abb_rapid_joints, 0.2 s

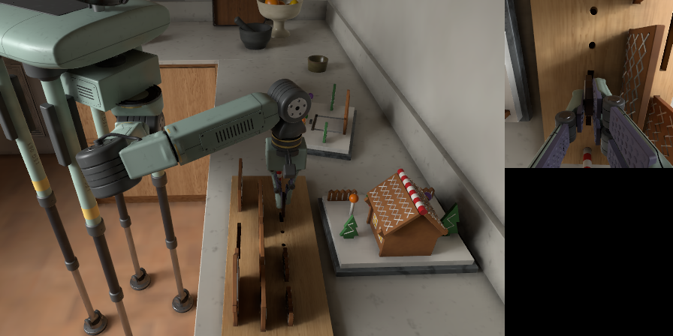R joints 58 107 -72 109 -67 100 112, 660 2 79, 0 0 -100, -83 -55 0, 8. Torso joints 619. Base. Camera 978 -648 682, -43 69 -59, 85 53 0
MoveAbsJ [58.0,107.5,-72.0,108.7,-67.3,100.5,112.0], vmax, fine, tool0;
g_MoveTo 7.8;
Set_torso [618.9];
Set_base [0.0,0.0,0.0];

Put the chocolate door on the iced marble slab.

MoveAbsJ [50.9,108.5,-71.2,104.2,-66.9,102.5,102.0], vmax, fine, tool0;
Set_base [0.0,0.2,0.0];
